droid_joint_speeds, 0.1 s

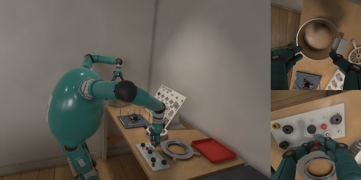R joints 83 102 -91 116 94 -62 -48, 366 -428 61, 2 1 -100, 18 98 1, 5, tips 0 -11 145, 12 10 146, -12 12 146. L joints 97 105 -80 113 -74 88 42, 379 419 217, 0 1 -100, 98 21 1, 68, tips 0 43 145, 12 -42 147, -12 -42 147. Torso joints 468. Base. Camera -115 -1180 615, 39 89 -25, 92 -38 8

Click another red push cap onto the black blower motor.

[0.15, -0.28, 0.26, 0.48, -0.10, -0.23, 0.97, 1.00, 0.000, 0.000, 0.000, 0.000, 0.000, 0.000, 0.000, 0.000, 0.000, 0.00, 0.00, 0.00, 0.01, 0.00, 0.00, 0.01, 0.46, 0.000, 0.000, 0.000, 0.000, 0.000, 0.000, 0.000, 0.000, 0.000, 0.000, 0.000, 0.000, 0.00]
